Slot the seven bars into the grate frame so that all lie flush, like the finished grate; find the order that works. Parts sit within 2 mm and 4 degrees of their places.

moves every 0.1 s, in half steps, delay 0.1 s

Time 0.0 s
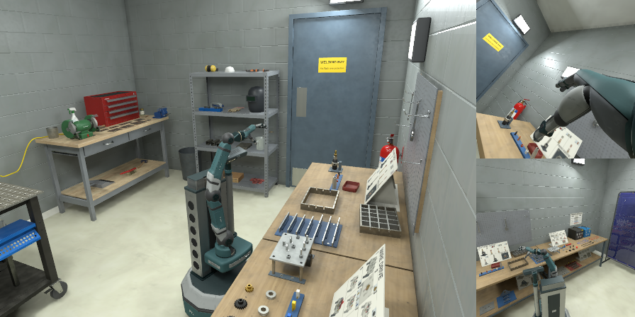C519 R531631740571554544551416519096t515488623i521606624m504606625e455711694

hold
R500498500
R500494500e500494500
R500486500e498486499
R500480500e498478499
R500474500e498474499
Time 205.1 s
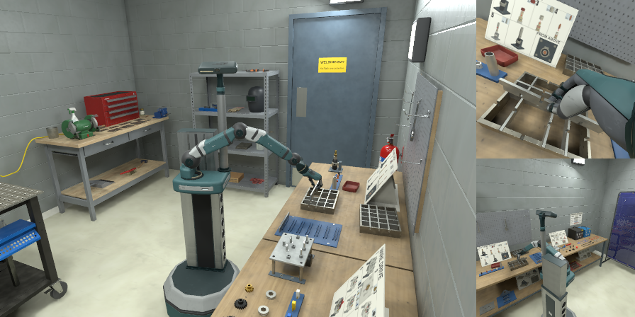C519 R613702694518593532587500451001t515539623i520555624m504556625e499612693

R480522513496494489500
R480530513496494489500
R487530508498496493500
R494524505
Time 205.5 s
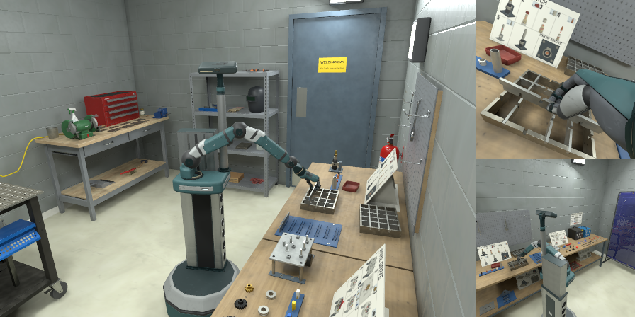C519 R610706696522592531588494454001t515539623i520555624m504556625e499611694

R498514503
R497506500
hold
hold
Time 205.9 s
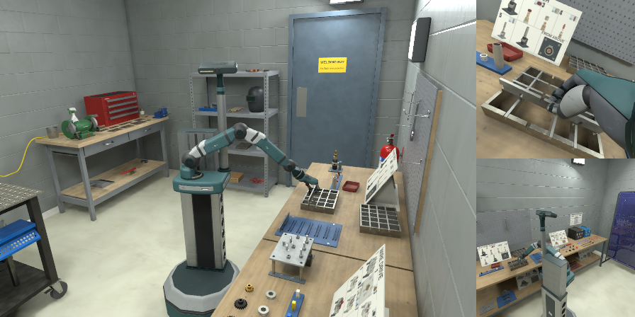C519 R610711697523592531589493454001t515539623i520555624m504556625e500613694

hold
R500498500500500497500
R501498498498498496500
R500500500
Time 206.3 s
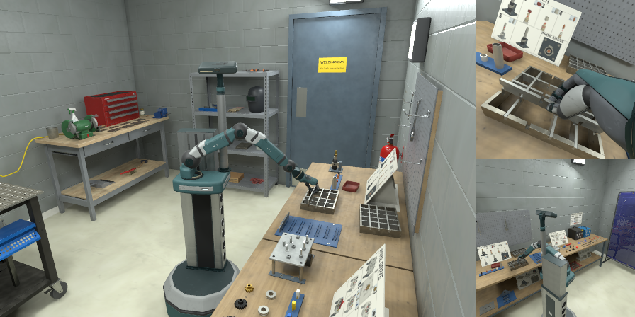C519 R610711697524592531589492454001t515539623i520555624m504556625e500613694

R498502499
R500502500
R501502498
R498500499
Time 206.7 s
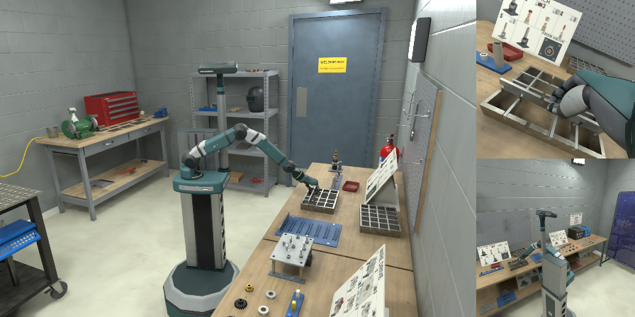C519 R610712697524592530589491455001t515539623i520555624m504556625e500613694

R494500501
R497498500
R501500498
R501500498
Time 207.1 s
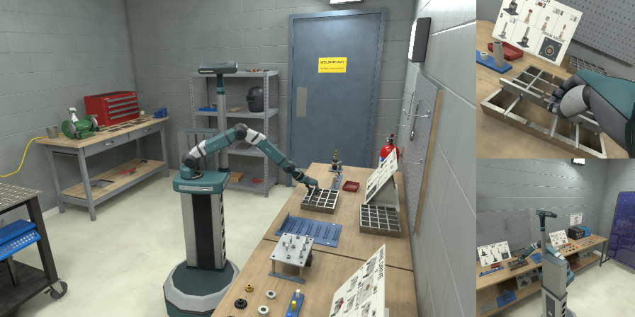C519 R610712697524592530589491455001t515539623i520555624m504556625e500613694

R497500500
hold
R500500500
hold
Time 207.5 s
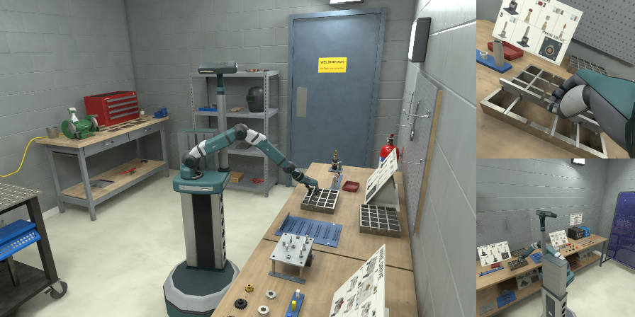C519 R610713697525592530589491455001t515539623i520555624m504556625e500614694

hold
hold
R498500499
R500506500502500501500
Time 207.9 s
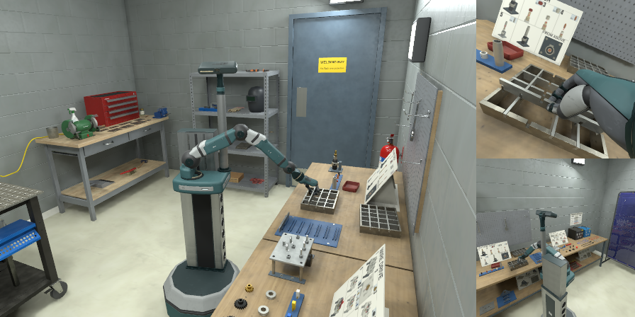C519 R610713697524592530589491455001t515539623i520555624m504556625e501614694

R500508500
R502504501
R500502503502500501500
R502500504500500503500
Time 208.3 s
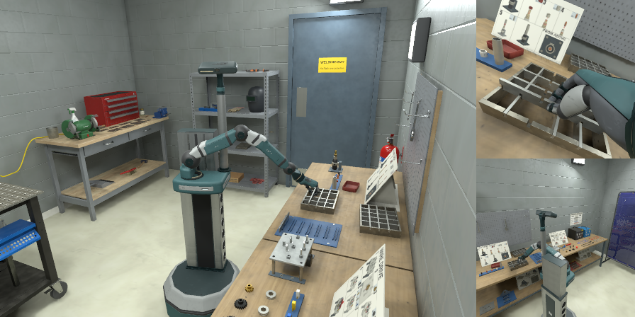C519 R610715697524592531589492455001t515539623i520555624m504556625e501615694

R500502503
R500504500
hold
hold
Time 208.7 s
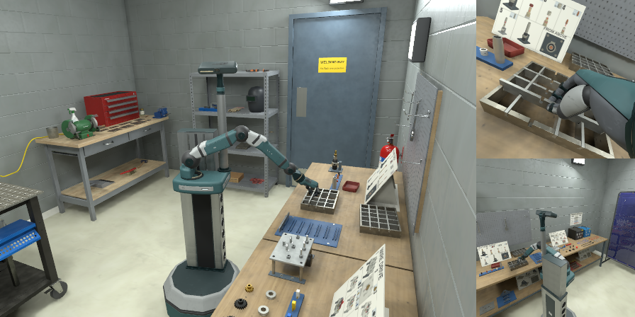C519 R610716698523592531589493455001t515539623i520555624m504556625e502616694

hold
R497494500501500496500
R497492500500500493500
R497490500500500493500
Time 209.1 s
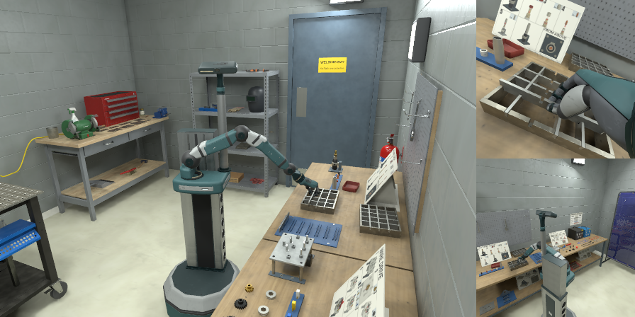C519 R610716698525592531589492455001t515539623i520555624m504556625e502616694

R496492499499500494500
R497496500
R498502499
R500506500
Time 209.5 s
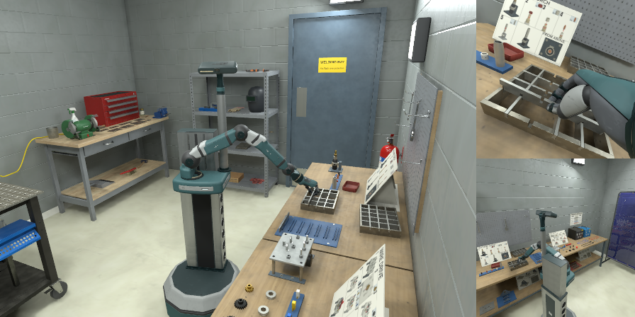C519 R610715698528591531588489455001t515539623i520555624m504556625e501615694

R500506500
hold
hold
R498498499t502515494m500496498
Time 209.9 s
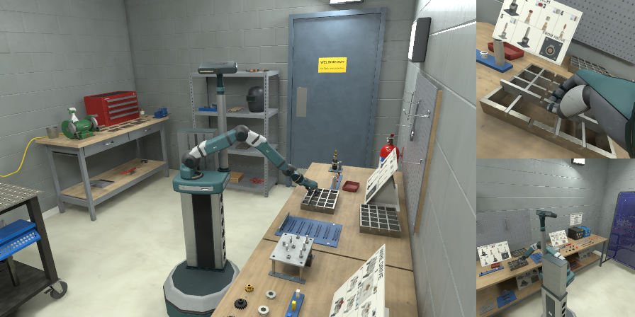C519 R610716698528591531588489455001t515539623i520555624m504556624e502616694

R500494500499500504500
R500492500500500507500
R500490500498498506500
R500490500499498504500
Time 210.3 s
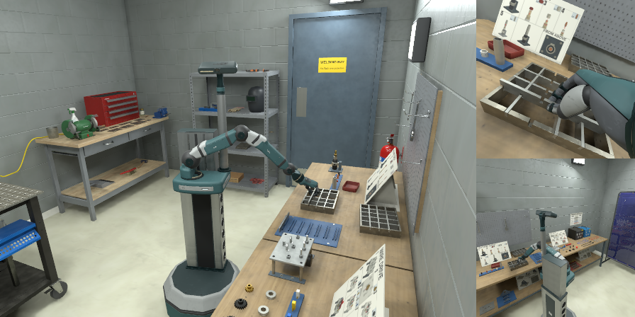C519 R610715698524592531589492455001t514539623i520555624m504556624e501616694

R500492500499500504500
R500494500
R500496500
R500500500
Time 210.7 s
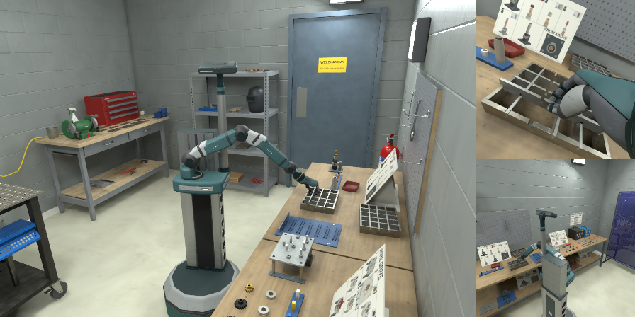C519 R610714698522593530589494455001t514539623i520555624m504556625e501615694

R498504499
R498506499
R498506499
hold
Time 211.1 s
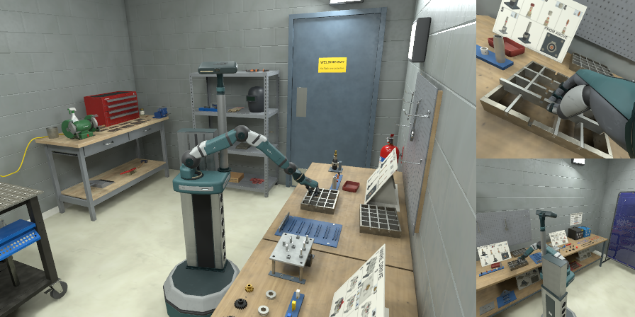C519 R610716698522593530589494455001t514539623i520555624m504556624e502616694

hold
hold
R499492502
R499486502
R500482500
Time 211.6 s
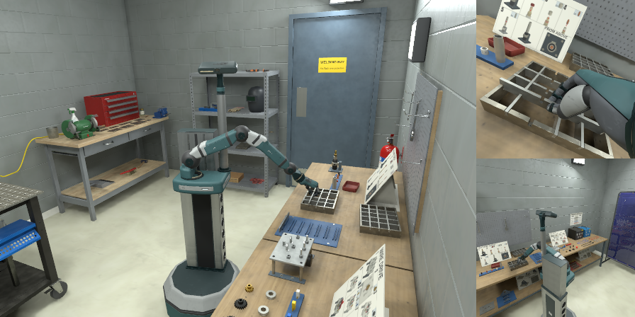C519 R610716698522593530589494455001t514539623i520555624m504556624e502616694

R498482499
R498484499
R500486500499500502500
R502490501501500506500
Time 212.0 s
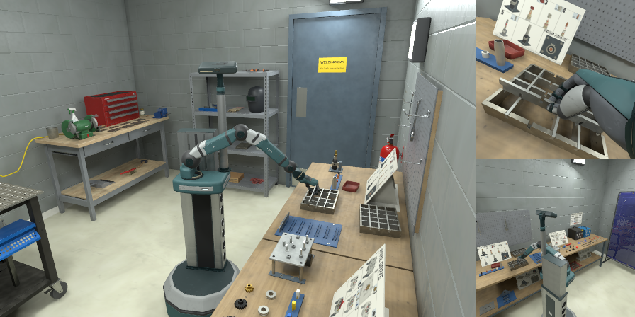C519 R610713698522593530589494456001t514539623i520555624m504556625e501614694

R503494502500500510500
R505496504500500510500
R505496504500500510500
hold
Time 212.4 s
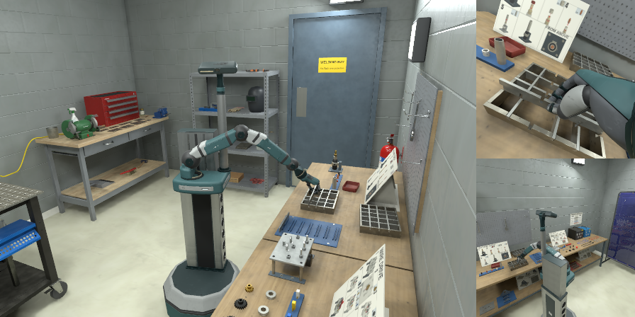C519 R611712699516594531590500456001t514539623i520555624m504556625e501615695

R500496500
R500496500500500500500
hold
R498496499
R498492499
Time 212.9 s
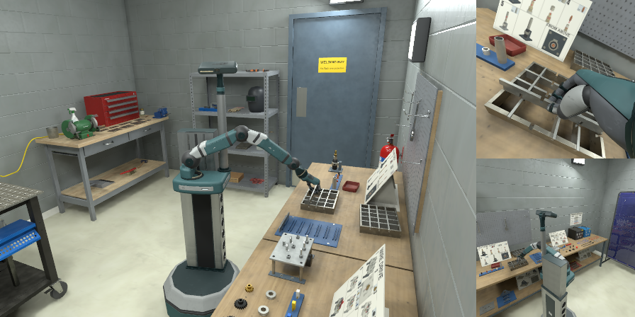C519 R611712699514594531590502456001t514539623i520555624m504556625e502616695

R498490499
R495492496501500496500
R493496492499502492500
R492496491500502490500
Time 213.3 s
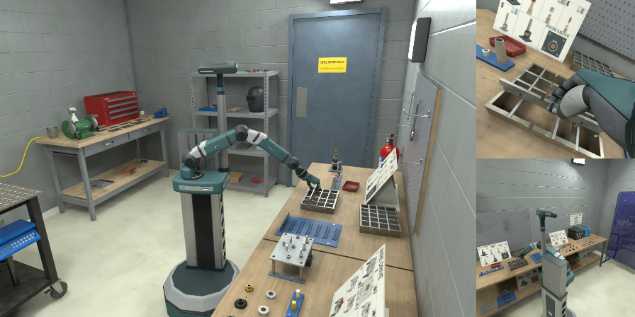C519 R611711699515594531590500456001t514539623i520555624m504556625e501615695

R490498493500502490500
R494498495500502493500
hold
hold
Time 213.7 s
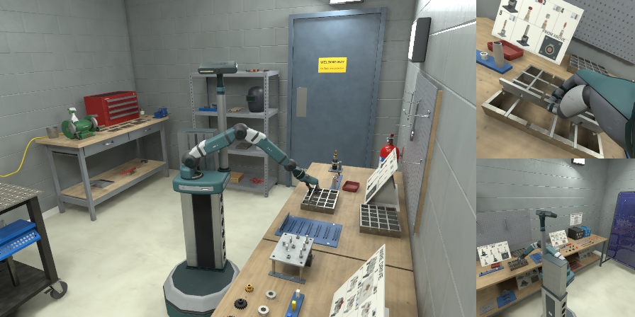C519 R610711697522593531589494454001t514539623i520555624m504556625e500613694

hold
hold
R498498499500500497500
R498500499
R498502499
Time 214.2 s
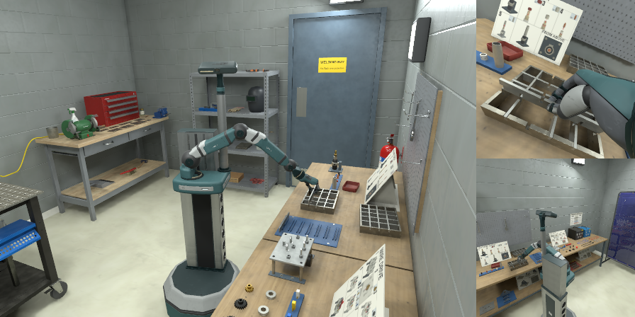C519 R610711697523592531589494454001t514539623i520555624m504556625e500613694

R498504499
hold
R497500500
hold
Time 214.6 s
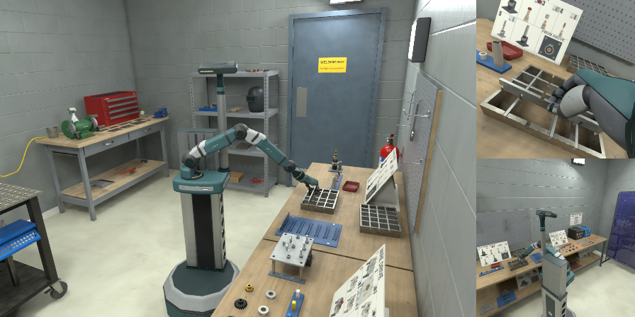C519 R610712697523592531589493454001t514539623i520555624m504556625e500613694

R498500499
R501500498
R500500500
R497500500
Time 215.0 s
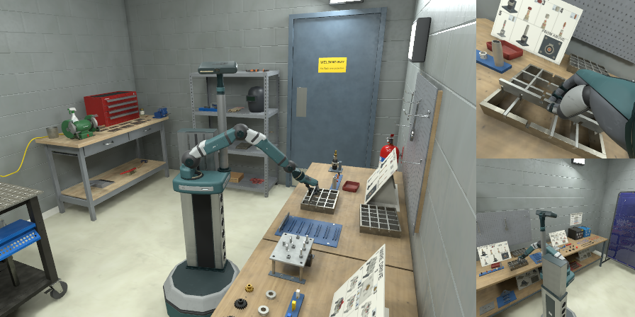C519 R610712697523592531589493454001t514539623i520555624m504556625e500614694

hold
R498498499
hold
R500498500
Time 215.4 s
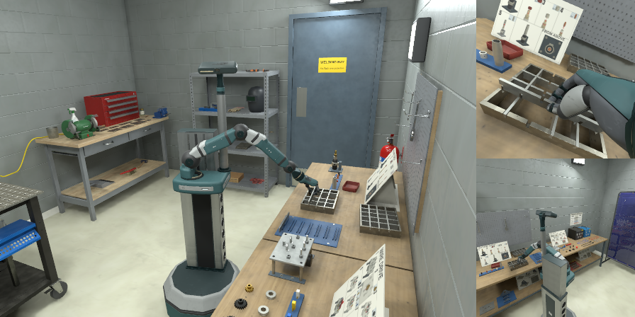C519 R610713697523592531589493454001t514539623i520555624m504556625e501614694

hold
hold
R498500499
R500502500499500502500
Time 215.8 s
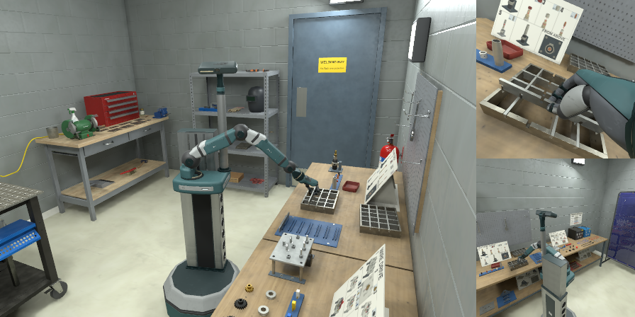C519 R610713697523592531589493454001t514539623i520555624m504556625e501614694

R500504500
R500504500500500503500
R500504500
R500504503
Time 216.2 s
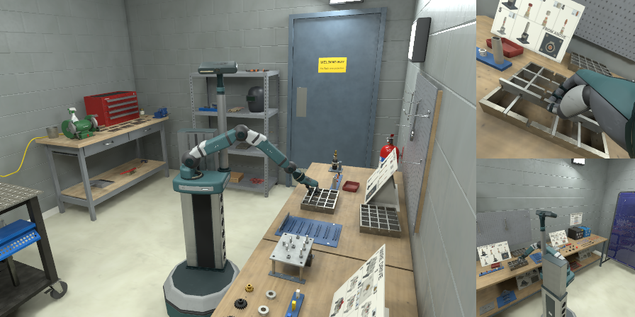C519 R610714697521593531589495454001t514539623i520555624m504556625e501615694

R502502504
R502500504
R500502503
R499502502
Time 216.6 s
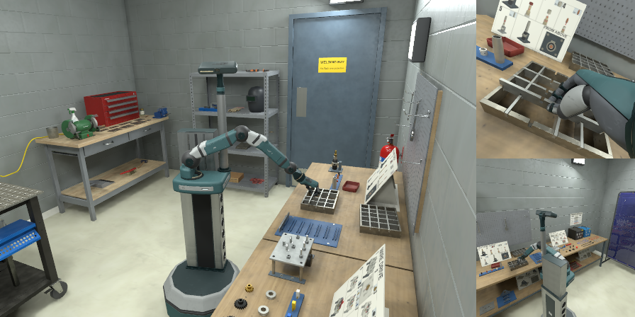C519 R611716698521593531589495454001t514539623i520555624m504556625e502616694

R498502499
hold
hold
hold
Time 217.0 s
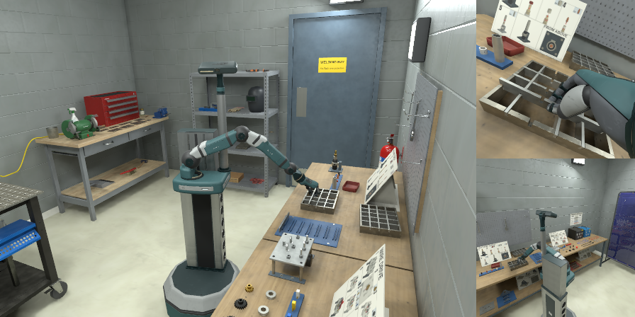C519 R610716698521593531589495454001t514539623i520555624m504556625e502617694

R500494500500500503500
R498492499499500504500
R498490499499500504500
R498490499499500504500
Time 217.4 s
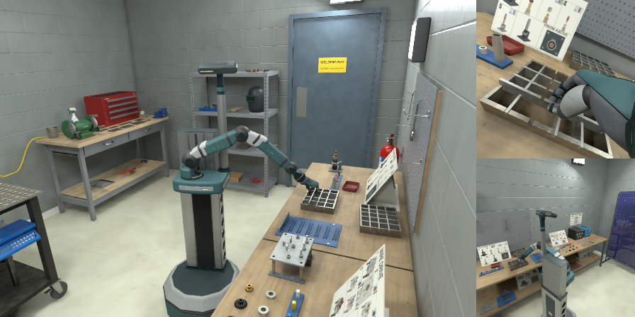C519 R610716698519593531589497455001t514539623i520555624m504556625e502617694

R500494500
R500500500
R498506499
R498506499
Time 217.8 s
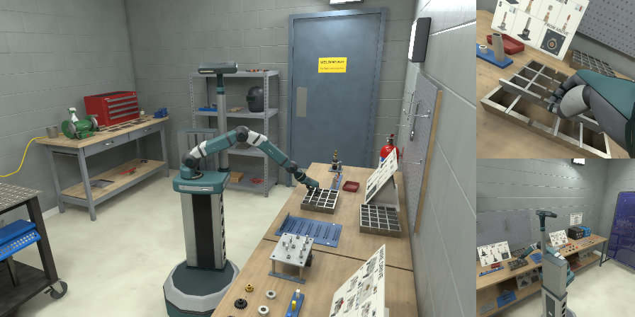C519 R610716698518593531589498455001t514539623i520555624m504556625e502617694

hold
hold
hold
R497496500500500497500
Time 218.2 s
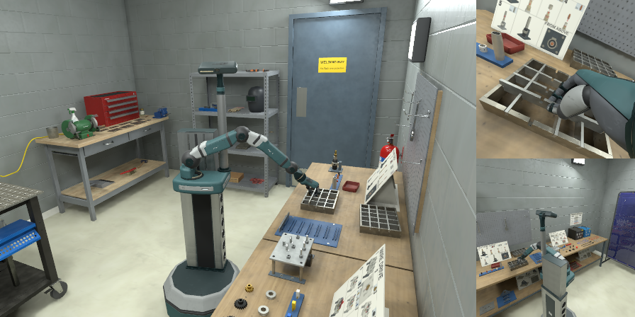C519 R610716698518593531589498455001t514539623i520555624m504556624e502617694

R497494500499500494500
R497492500499500494500
R499490502501500496500
R500494500
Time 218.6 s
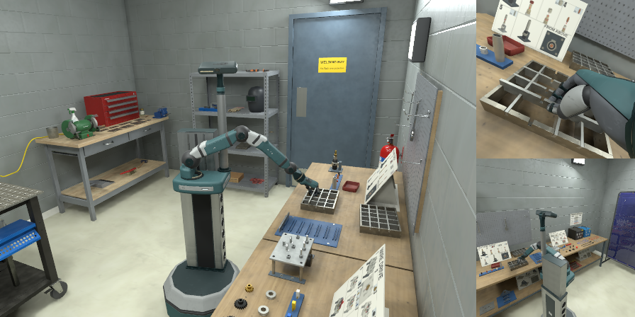C519 R610716698521593531589495455001t514539623i520555624m504556624e502617694

R500500500501500498500
R498504499
R498504499
R498502499
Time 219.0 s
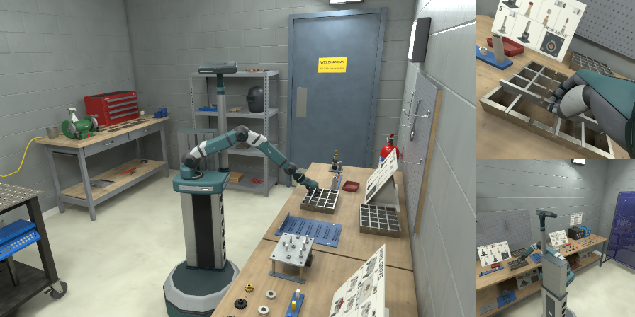C519 R610716698522593531589495454001t514539623i520555624m504556624e502617694

hold
hold
hold
R497496498501502498500
R496494495504504498500
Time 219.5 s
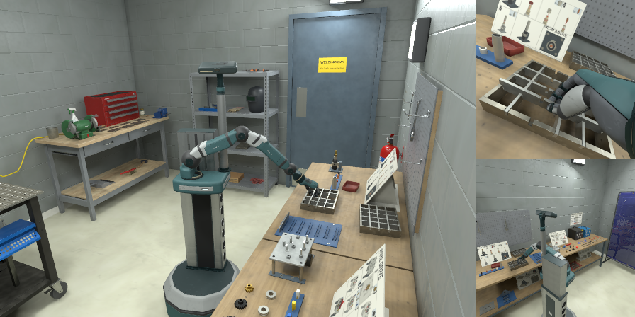C519 R610717698522593531589494454001t514539623i520555624m504556625e502617694

R496498495
R498502496
R498506496
R498506499
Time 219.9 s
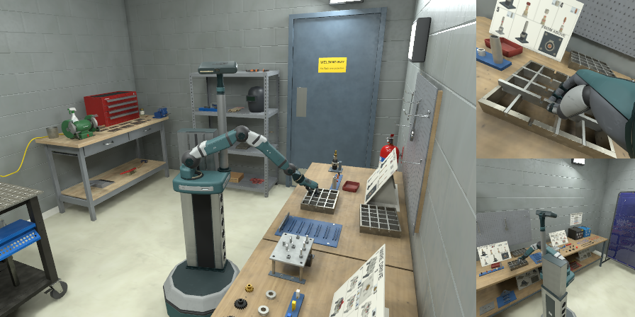C519 R610717698523592532588494453001t514539623i520555624m504556625e502617694

R498506499499498502500
R500506500498498503500
R500506500498498506500
R499506502498498506500
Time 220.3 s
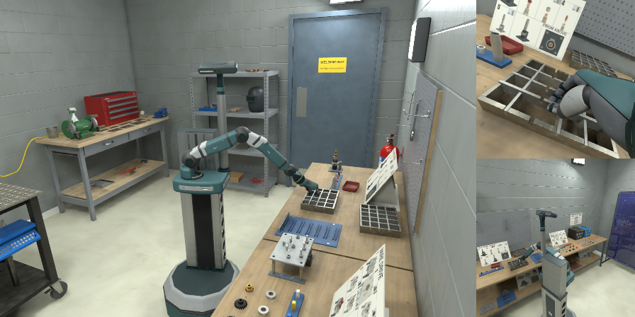C519 R610719698522592532588495453001t515539623i520555624m504556624e503618694

hold
R500500500
hold
hold
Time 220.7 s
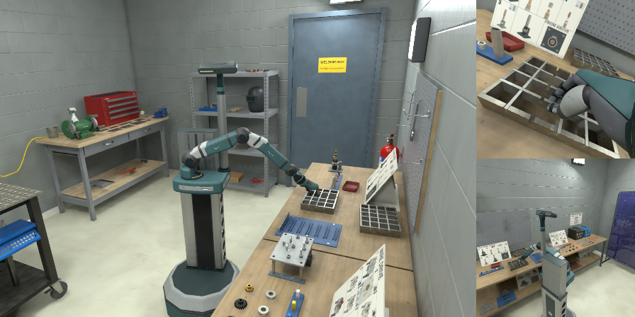C519 R610720698519593531589497454001t514539623i520555624m504556624e503619694

R499500502500500500500t502511497i500492497m500497499
Rt501504499i500497499m500499500
Rt500499500i500501500m500501500
Rt500497500i500503500m500503500
hold
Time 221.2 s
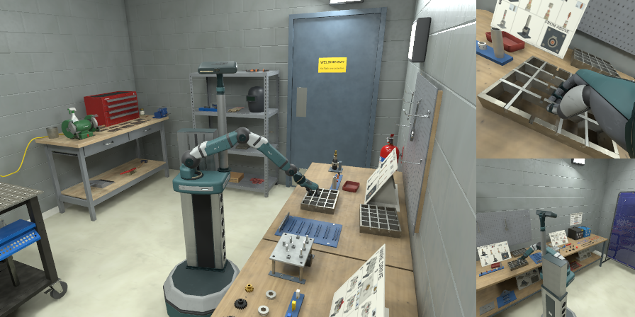C519 R610720698519593531589497455003t514538624i520556625m504557625e503619694

hold
hold
Rm500501500
R500498500
R500486500
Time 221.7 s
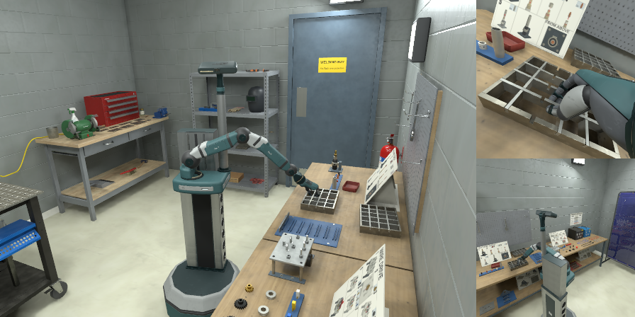C519 R610720698519593531589497455008t514536624i520558625m504559625e503619694

R500468497
R495446486496496499500t500499500
R492434471490494500500t501498500i500501500
R490450444480488500500t501497501i501502501
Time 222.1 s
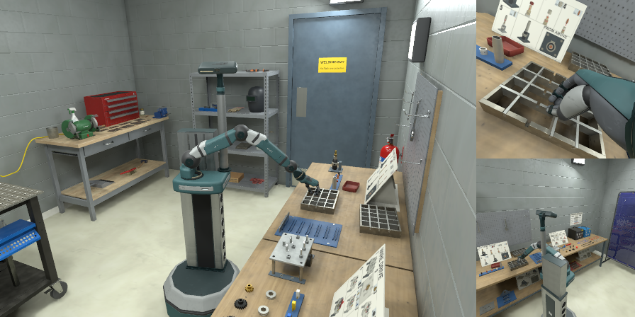C519 R610711696519594529590495456008t514536624i520558625m504560625e501615694

R483478419472482501500m500501501
R482492411469480501500
R481498410469482501500i500501500
R479498409468482503500
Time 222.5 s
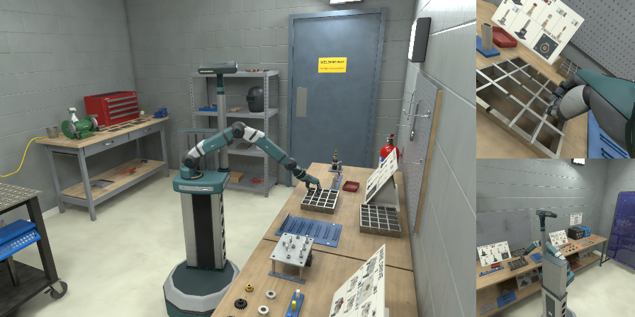C519 R606707679516598512594488469013t515533625i521560626m504561626e498609688

R480498407468480503500
R480498407466480505500
R479500409468482506500
R479500409468482506500
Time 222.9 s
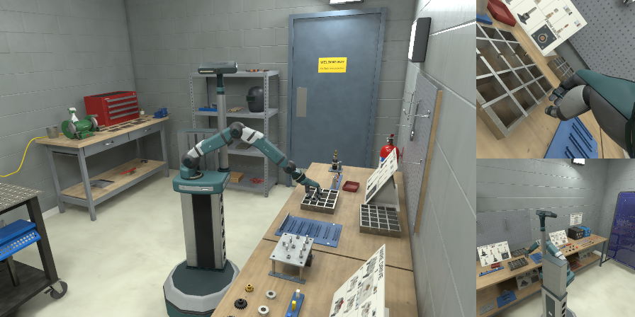C519 R602706658513599489598486487013t515533625i521561625m504561626e496608682

R480500407468482506500
R480500407470482507500
R479500409468482509500
R479500409468482509500
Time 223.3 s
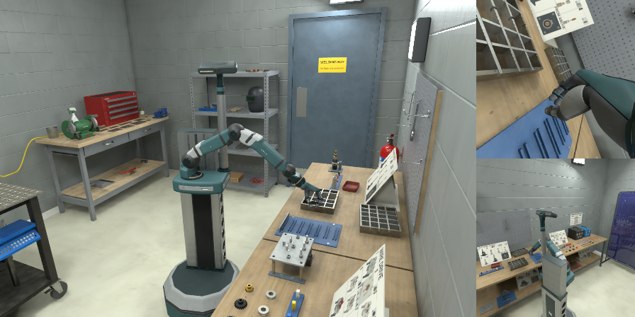C519 R598706638511594468599490503013t515533625i521561625m504561626e494609675

R479500411470482510500
R482500424474486508500
R488500440480488507500
R491500466
